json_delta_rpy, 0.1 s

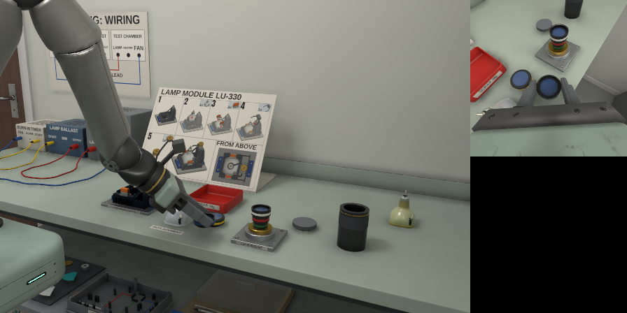R 353 372 50, 57 48 -66, 65 -76 0, 46. Base. Camera 775 -348 405, -42 87 -26, 90 44 2

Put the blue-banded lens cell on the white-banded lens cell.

{"arm": {"position": {"x": 15.9, "y": 7.4, "z": 10.6}, "grip": 0.31}}
